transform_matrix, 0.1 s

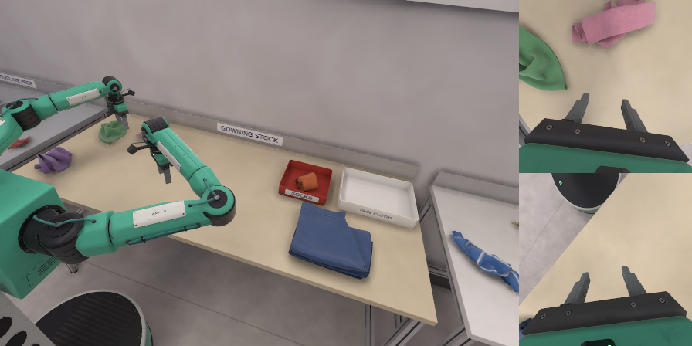R 469 -267 198, 1 0 -100, 59 81 1, 61. L 776 183 167, 0 -1 -100, -42 -91 0, 61. Base. Camera -227 -835 901, 76 20 -62, 31 -95 7
right matrix: -0.807 0.590 0.005 0.469 0.590 0.807 0.003 -0.267 -0.002 0.006 -1.000 0.198; gripper: 0.061
left matrix: 0.905 -0.425 0.002 0.776 -0.424 -0.905 -0.005 0.183 0.004 0.004 -1.000 0.167; gripper: 0.061
base: 0.000 0.000 0.000

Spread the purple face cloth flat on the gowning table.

right matrix: -0.807 0.590 0.005 0.469 0.590 0.807 0.006 -0.268 -0.001 0.008 -1.000 0.198
left matrix: 0.905 -0.425 0.002 0.776 -0.425 -0.905 -0.002 0.182 0.002 0.001 -1.000 0.167
base: -0.007 0.021 0.015
